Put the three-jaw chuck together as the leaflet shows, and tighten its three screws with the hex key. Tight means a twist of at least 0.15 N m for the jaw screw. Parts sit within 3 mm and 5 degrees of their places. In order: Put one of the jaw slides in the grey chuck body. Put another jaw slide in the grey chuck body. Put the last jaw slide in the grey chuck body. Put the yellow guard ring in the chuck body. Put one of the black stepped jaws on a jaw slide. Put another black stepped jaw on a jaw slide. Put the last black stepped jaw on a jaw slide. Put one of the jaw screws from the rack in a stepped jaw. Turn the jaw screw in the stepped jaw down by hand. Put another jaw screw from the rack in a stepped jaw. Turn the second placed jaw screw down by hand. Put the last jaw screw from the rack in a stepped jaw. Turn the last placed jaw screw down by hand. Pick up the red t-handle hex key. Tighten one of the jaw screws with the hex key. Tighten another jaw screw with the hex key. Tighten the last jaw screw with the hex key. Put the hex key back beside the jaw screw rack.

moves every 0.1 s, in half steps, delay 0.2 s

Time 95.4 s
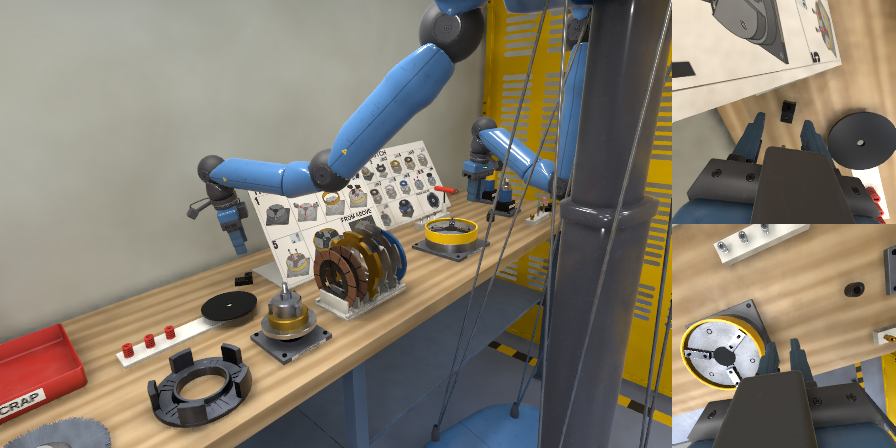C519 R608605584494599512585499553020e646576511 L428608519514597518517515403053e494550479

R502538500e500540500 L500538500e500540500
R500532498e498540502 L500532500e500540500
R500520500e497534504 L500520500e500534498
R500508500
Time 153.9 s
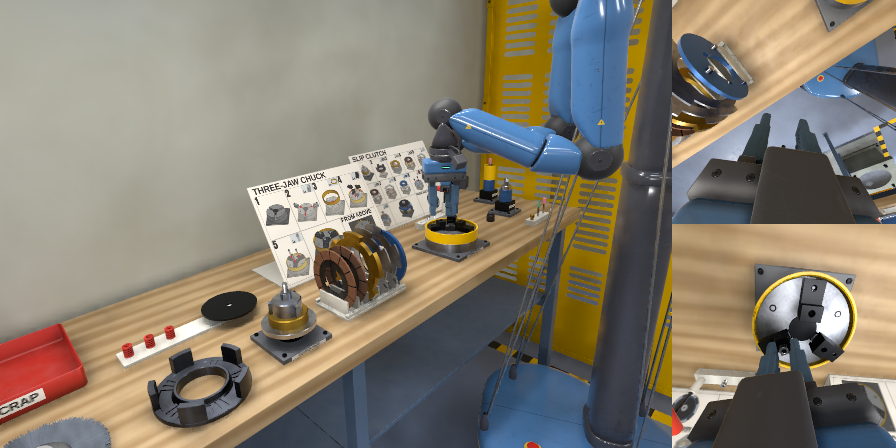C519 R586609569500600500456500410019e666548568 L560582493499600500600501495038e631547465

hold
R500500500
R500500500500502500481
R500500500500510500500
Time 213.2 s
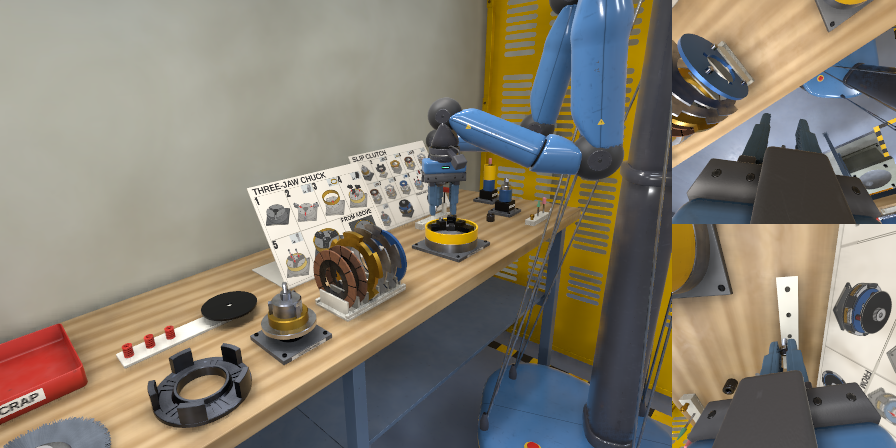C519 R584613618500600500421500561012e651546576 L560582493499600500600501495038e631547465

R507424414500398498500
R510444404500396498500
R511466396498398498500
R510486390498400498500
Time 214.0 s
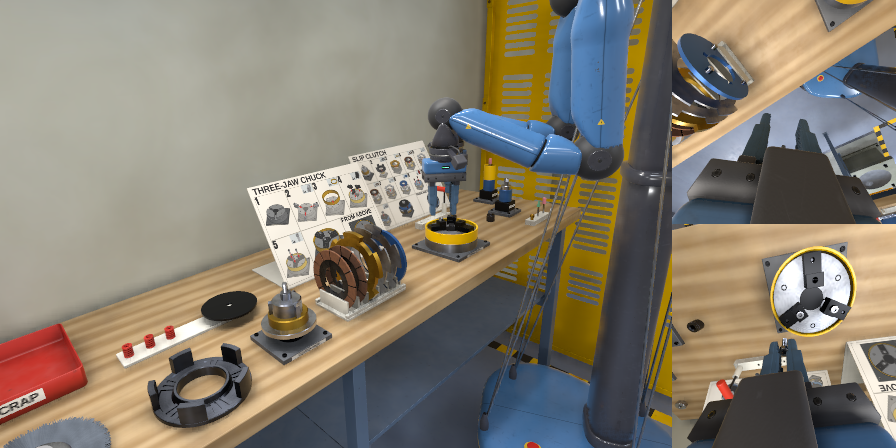C519 R588594576500600501433501425012e666548568 L560582493499600500600501495038e631547465

R502528419498428498500
R501528447498452500500
R503528473498476500500
R503518490498490500500
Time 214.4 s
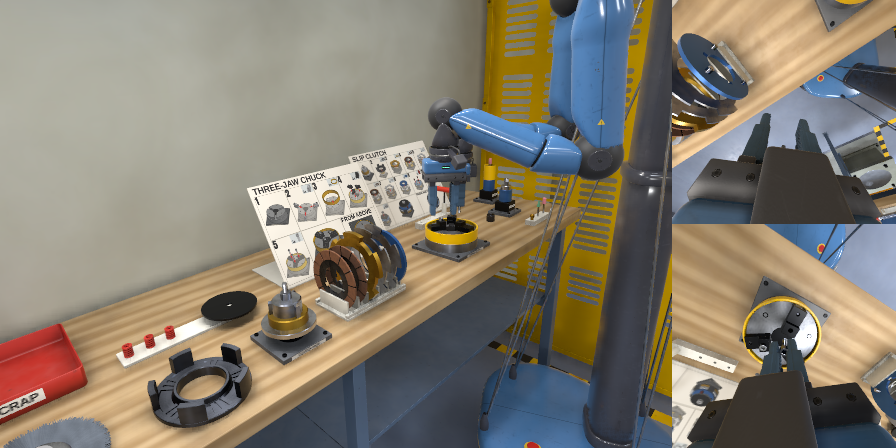C519 R588599556501600501486501401012e667548568 L560582492499600500600501495038e631547465

hold
hold
hold
hold
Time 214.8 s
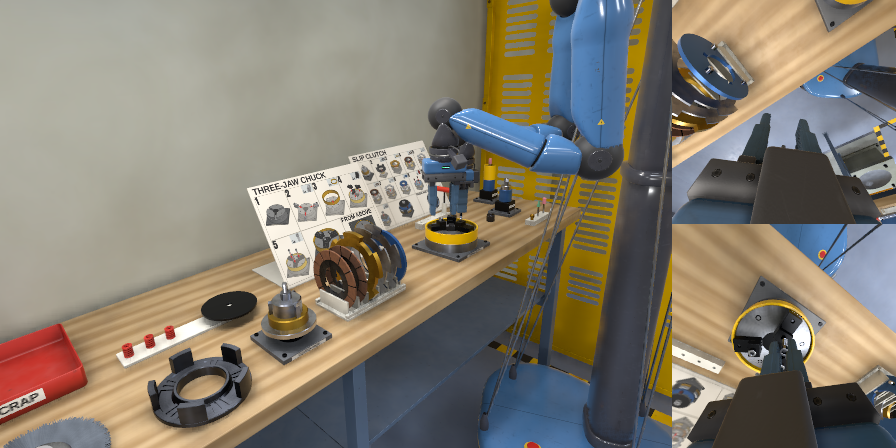C519 R589602554500600500493500400012e667548568 L560582493499600500600501495038e631547465

R500502500
R500506502
R502508504
R502508504
R500508502
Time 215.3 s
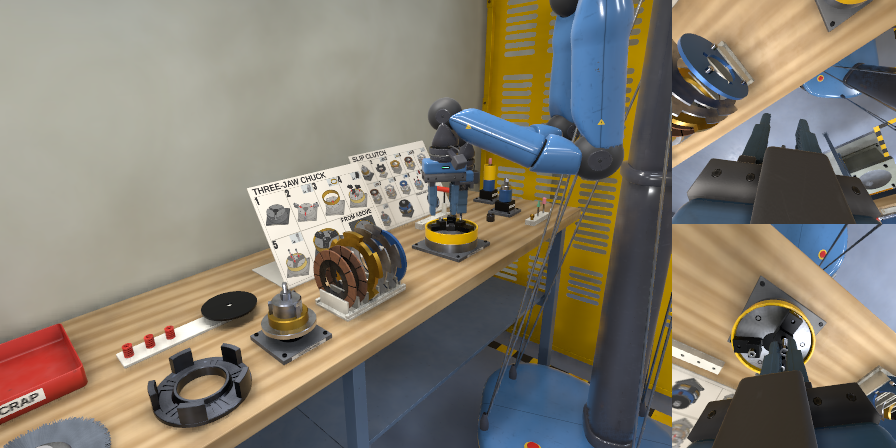C519 R589603555500600500493500400012e667548568 L560582493499600500600501495038e631547465

R500508500
R500508500
R500508500
R500510500
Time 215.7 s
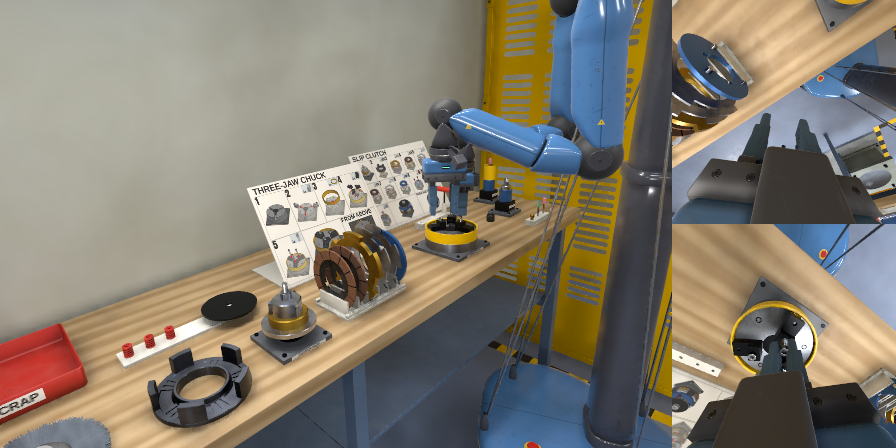C519 R589605555500600500493500400012e668548568 L560582493499600500600501495038e631547465

R500510500
R498510500
R498510500
R500512500
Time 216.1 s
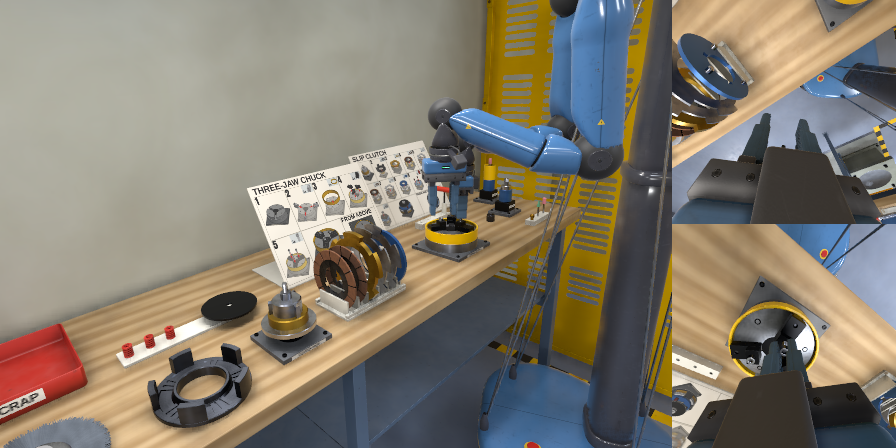C519 R589607555500600500493500400012e667548568 L560582493499600500600501495038e631547465

R500512500
R500508500
R500500500
hold
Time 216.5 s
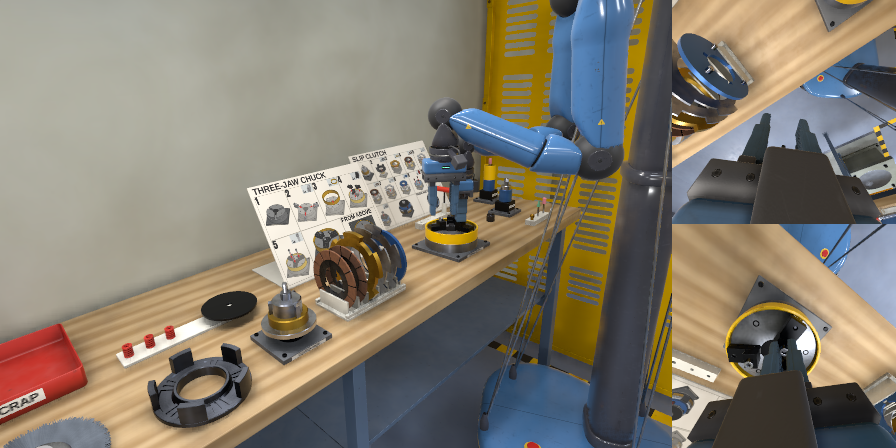C519 R589609555500600500493500400012e667548568 L560582492499600500600501495038e631547465

hold
hold
hold
hold
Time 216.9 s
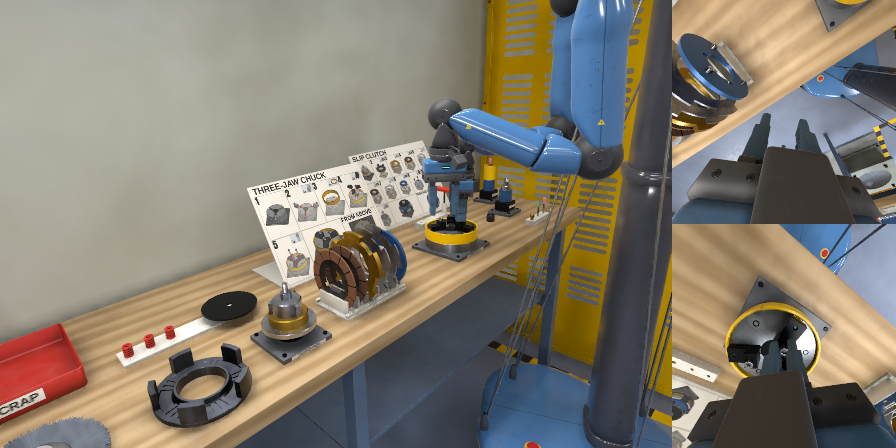C519 R589609555500600500493500400012e667548568 L560582493499600500600501495038e631547465

R500500502500550500500
R500500502500600500500
R500500502500614500500
R500500500500614500500
R500500500500616500500
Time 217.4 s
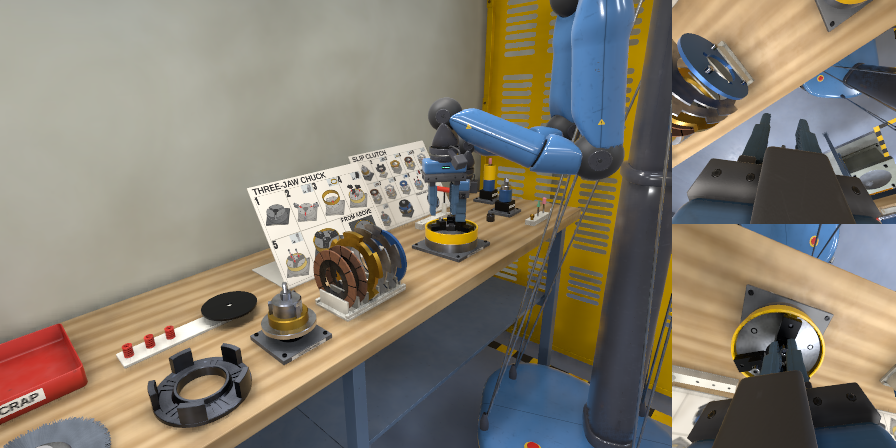C519 R589609555500600500457500410012e668548568 L560582492499600500600501495038e631547465

R500500500500618500500
R500500500500616500500
R502498500500616500500
R502498500500616500500
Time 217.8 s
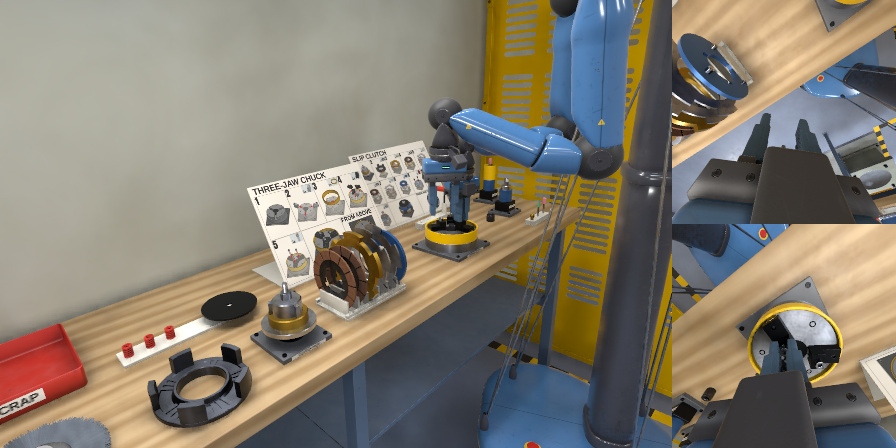C519 R589609555500600500401500488012e668548568 L560582493499600500600501495038e631547465

R500500500500616500500
R500500500500616500500
R500500498500616500500
R500500498502616502500
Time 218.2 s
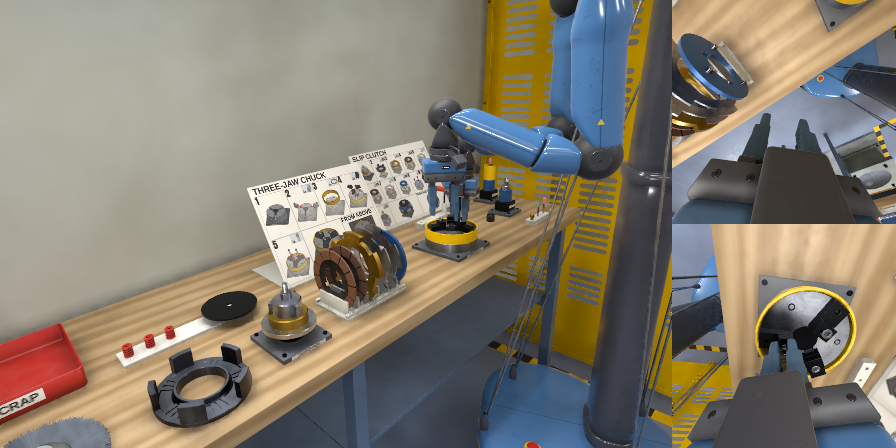C519 R589609555500600500421501561012e668548568 L560582493499600500600501495038e631547465

R500500498500616500500
R498500500500616500500
R498500500500616500500
R498500500500616500500
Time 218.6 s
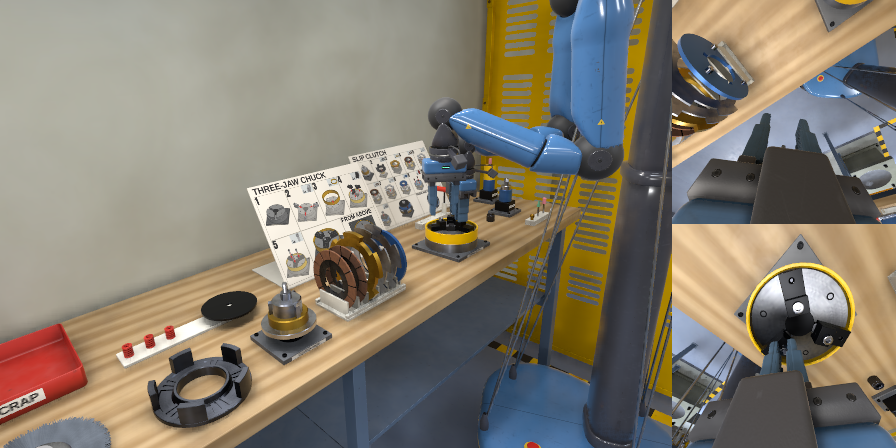C519 R589609555500600500498500600012e668548568 L560582493499600500600501495038e631547465

R498500500500616502500
R496500501500616502500
R496500501500616500500
R496500501500616500500
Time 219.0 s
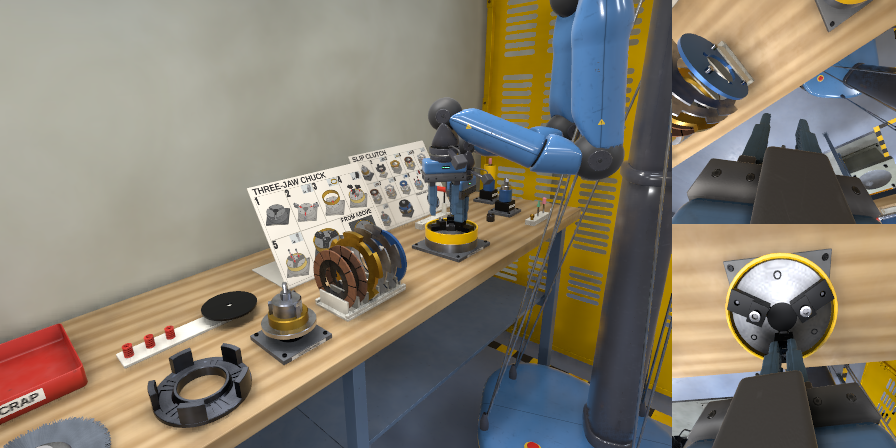C519 R589609555500600500576500565012e668548568 L560582492499600500600501495038e631547465

R496500501500616502500
R496500501500616502500
R498500502500616500500
R498500502500616502500
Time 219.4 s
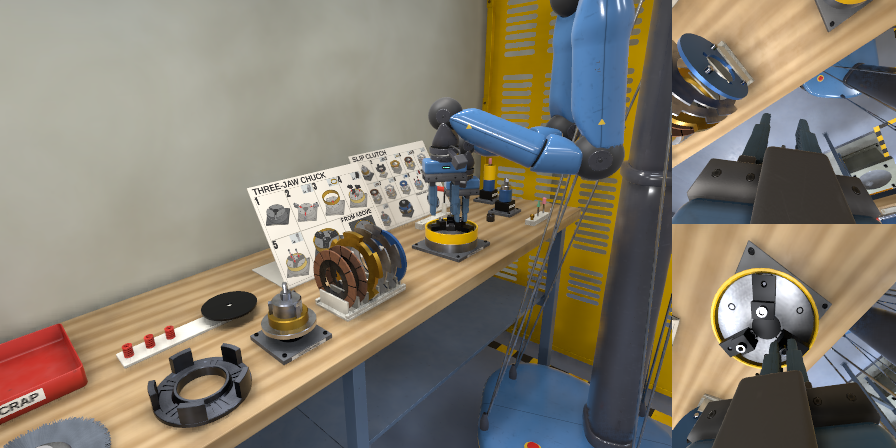C519 R589610555500600500598500481012e667548568 L560582492499600500600501495038e631547465

R500500502500608502500
R500500502500566500500
R498500502500522500500
hold
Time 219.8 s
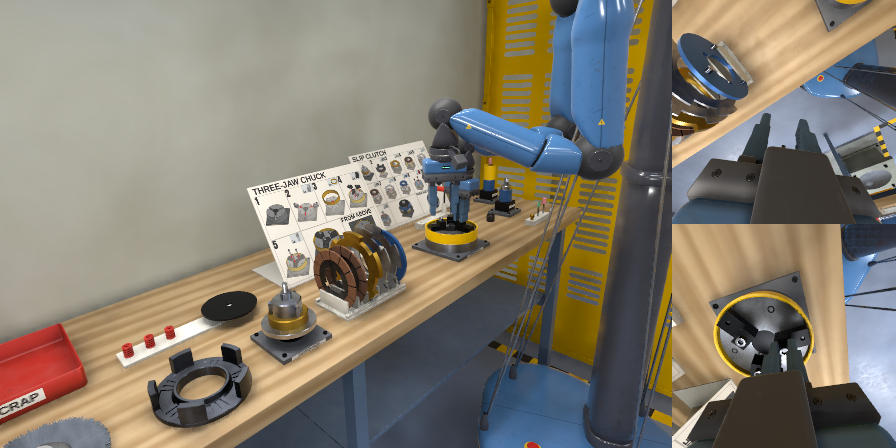C519 R589610555500600500550500413012e668548568 L560582492499600500600501495038e631547465

hold
R498500502500494500514
R498500502500480500507
R498498500500450502500
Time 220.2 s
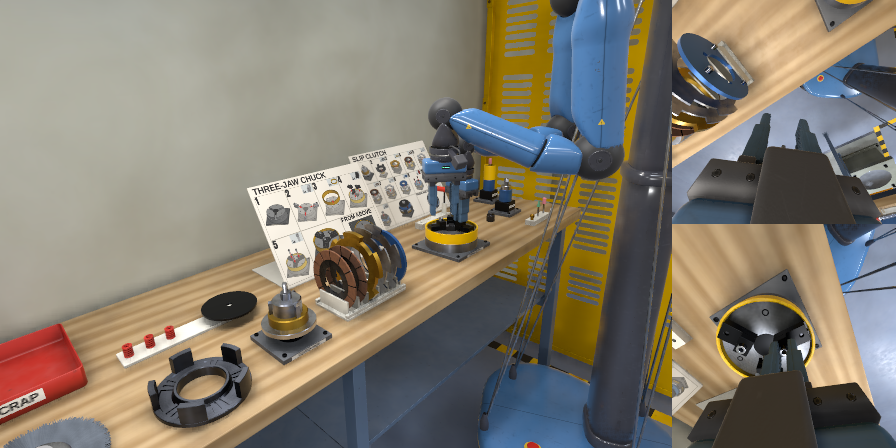C519 R589610555500600500541500409012e667548568 L560582492499600501600501495038e631547465

R498498500500422502500
R500496500502400500500
R502496500502388500500
R502498500500384500500
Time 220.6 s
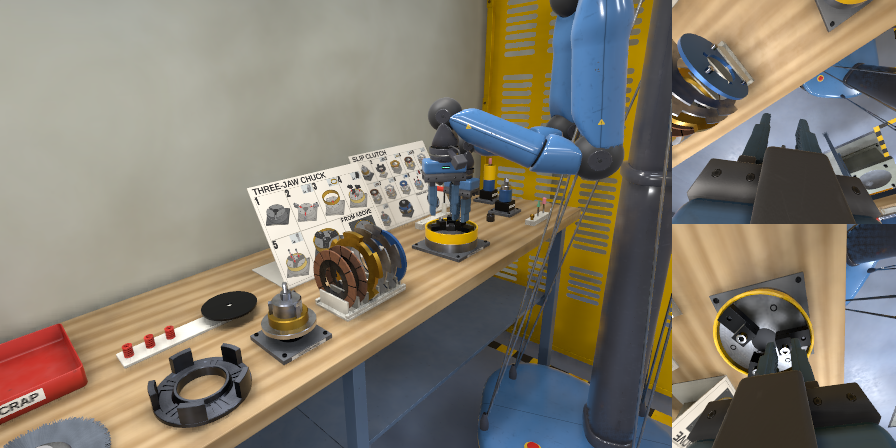C519 R589609555500600500570500428026e667548568 L560582493499600500600501495038e631547465

R502500500500384500500
R500500498500384500500
R500498498500384500500
R500498500500382500500
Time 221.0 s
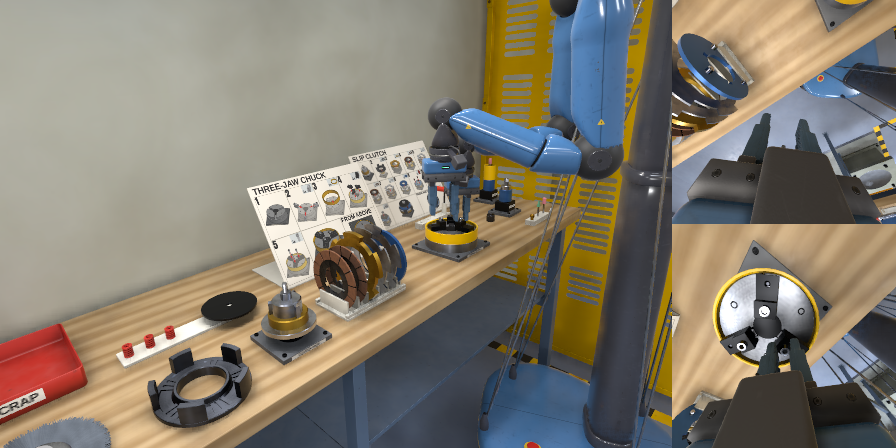C519 R589609555500600500600500507019e668548568 L560582493499600500600501495038e631547465

R502500500500382500500
R502500500500384500500
R502500500500384500500
R500500500500384500500
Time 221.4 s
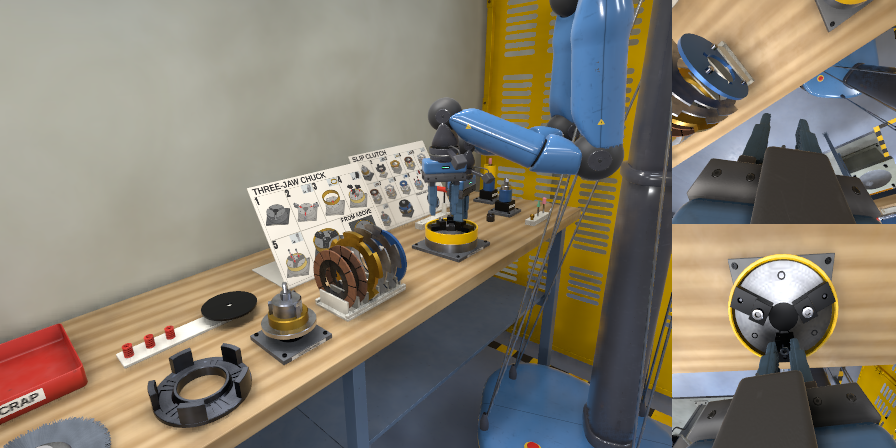C519 R589609555499600500556500583019e668548568 L560582493499600500600501495038e631547465

R500500500502384500500
R500498500502382500500
R500498500500382500500
R498498500500384500500
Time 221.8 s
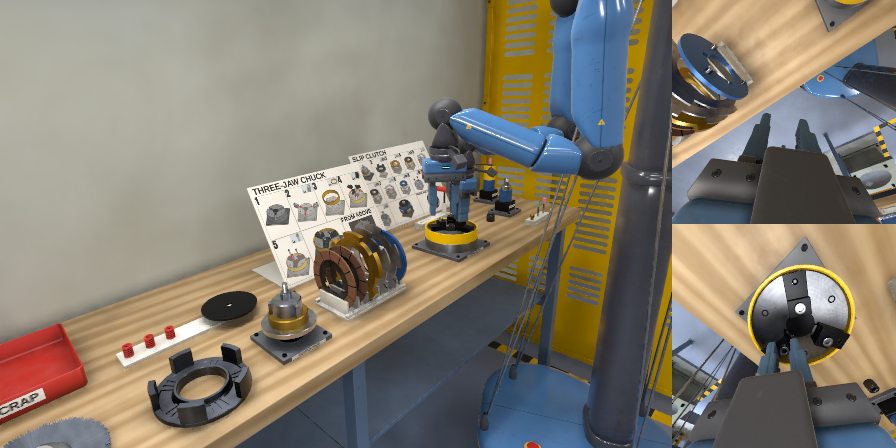C519 R589609555499600500471500596019e668548569 L560582493499600500600501495038e631547465

R500500500500384500500
R500500500500384500500
R500500500500384500500
R500500500500382500500
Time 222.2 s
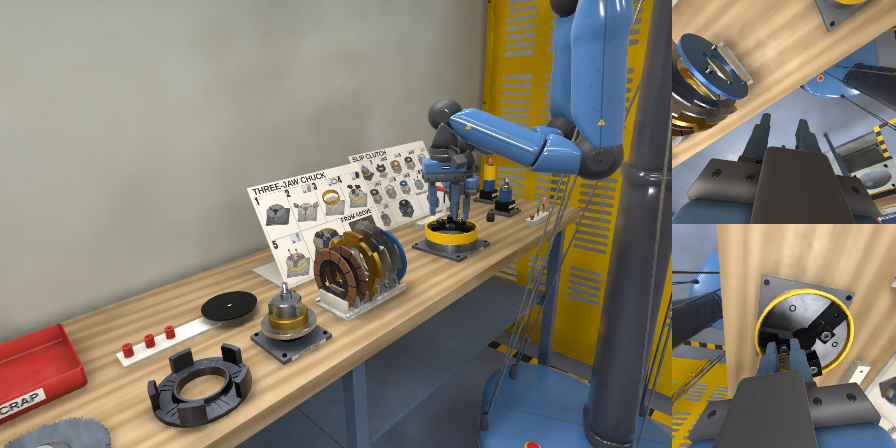C519 R589609555500600500407500537019e668548568 L560582493499600500600501495038e631547465

R500500500500382500500
R500500502500384500500
R500500502500384502500
R500498500500384502500
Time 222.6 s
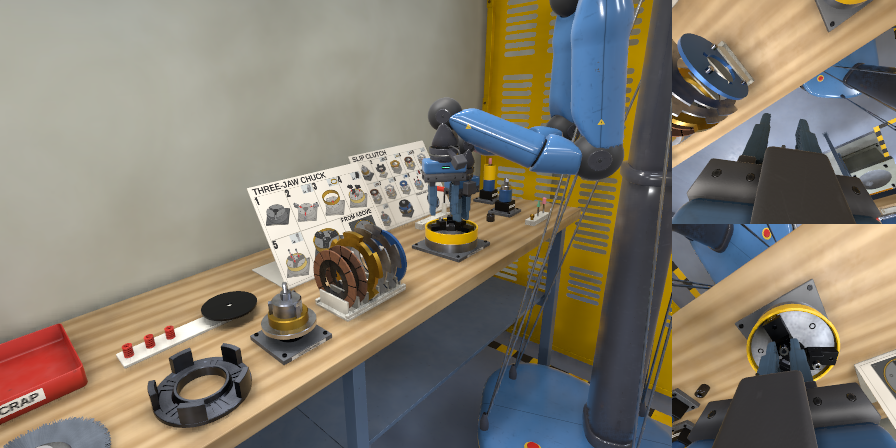C519 R589609555500600500420500440019e667548568 L560582493499600500600501495038e631547465

R500498498500392500500
R500500498500432500500
R500500500
hold
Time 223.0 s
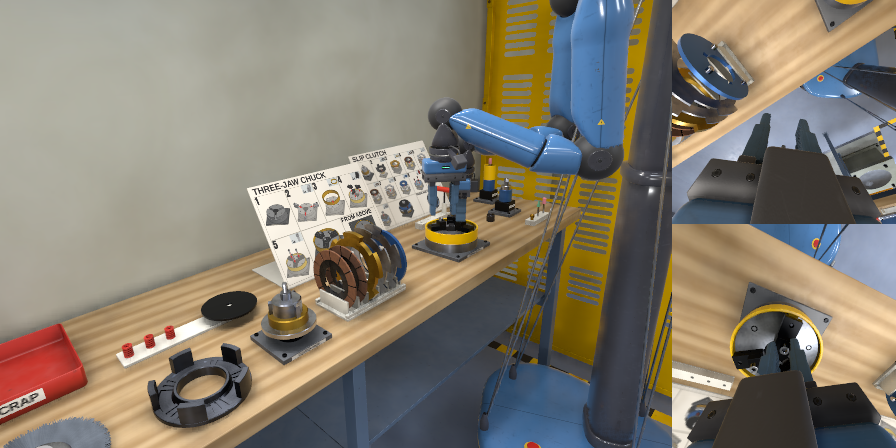C519 R589609555500600500482500402019e667548568 L560582493499600500600501495038e631547465

hold
R500500500500508500481
R500500500500522500500
R500500500500548500500
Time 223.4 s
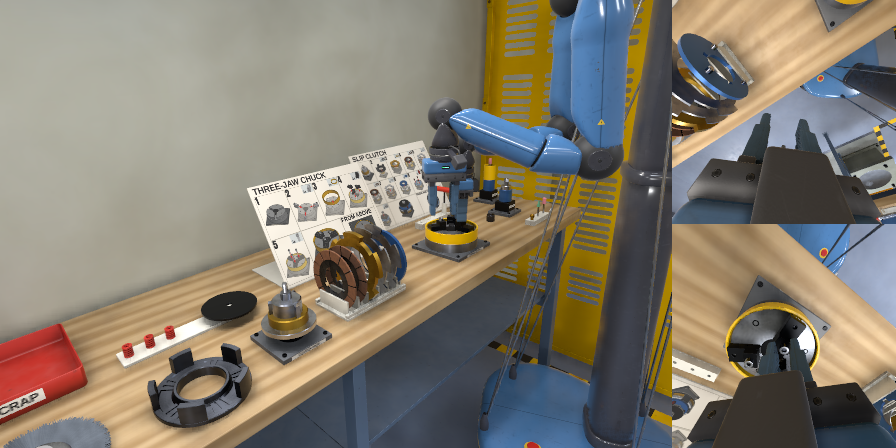C519 R589609555500600500492500400019e668548568 L560582493499600500600501495038e631547465

R500500500500576500500
R502500498500598500500
R502500498500610500500
R500500498500614500500
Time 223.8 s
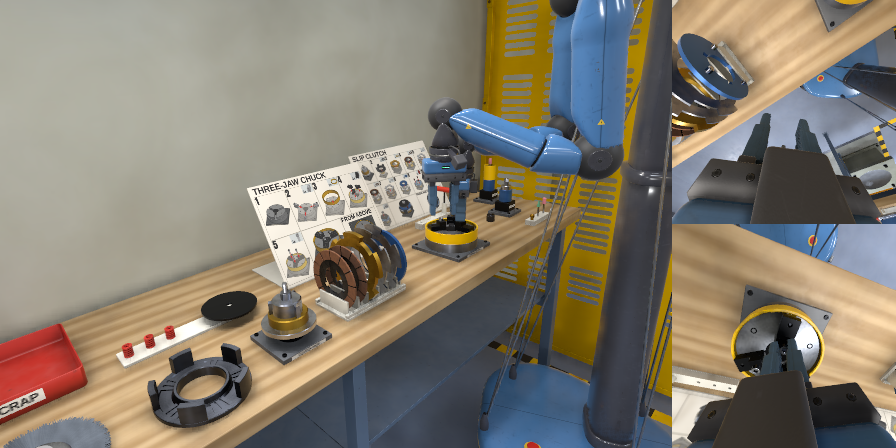C519 R589609555500600500458500409012e668548568 L560582493499600500600501495038e631547465

R500498500500616500500
R500498500500618500500
R500498500500618500500
R500498500500616500500
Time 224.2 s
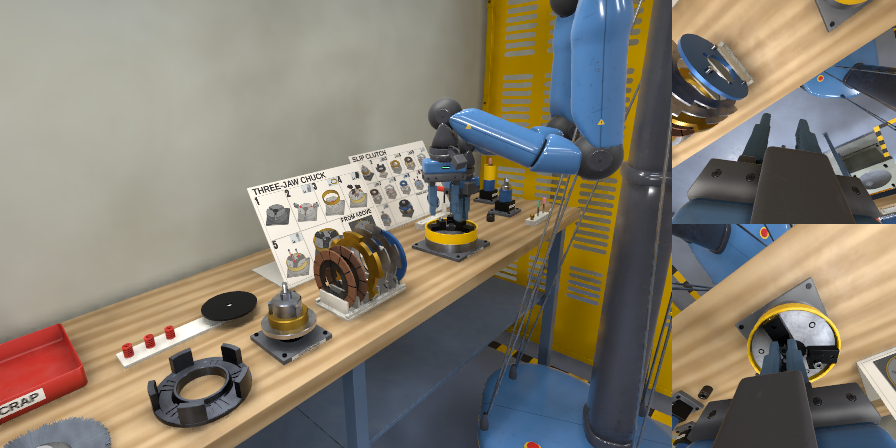C519 R589609555500600500404500473012e668548568 L560582493499600500600501495038e631547465

R500500500500616500500
R498500500500618500500
R498500500500618500500
R500500500498616500500
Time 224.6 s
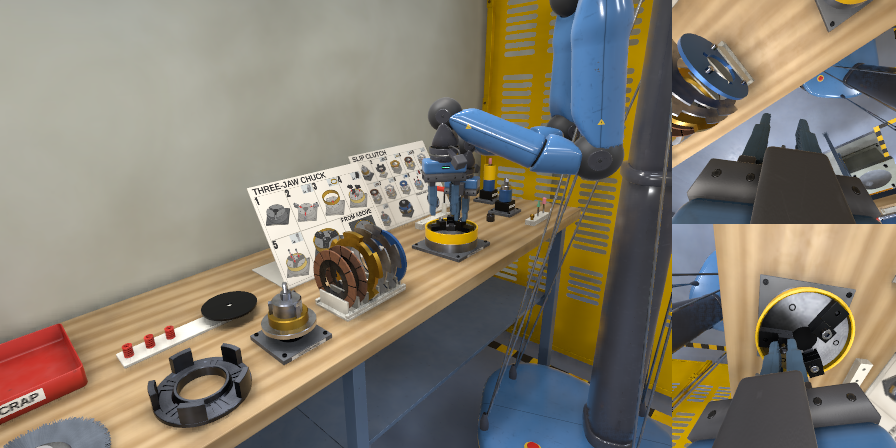C519 R589609555500600500419500559012e668548568 L560582493499600500600501495038e631547465

R500500500500616500500
R500500500500618500500
R500500500500618502500
R498500500500616500500
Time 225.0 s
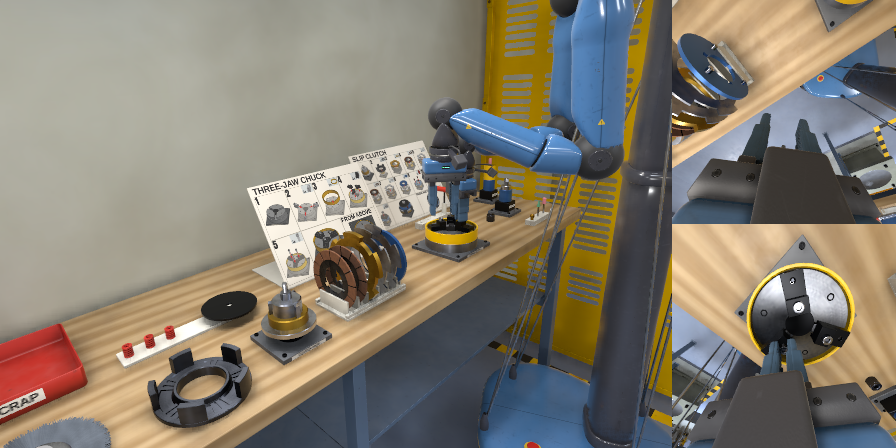C519 R589609555500600500496500600012e668548568 L560582493499600500600501495038e631547465

R498500500500616500500
R500500500500616502500
R500500500500616502500
R500500500500616500500
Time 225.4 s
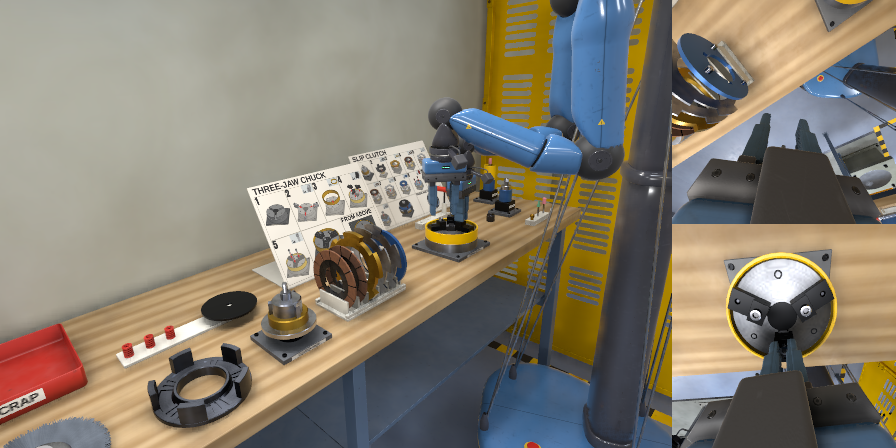C519 R589609555500600500582500557012e668548568 L560582492499600500600501495038e631547465

R500498500500618500500
R500498500500618500500
R500498500500616500500
R500500500500616500500
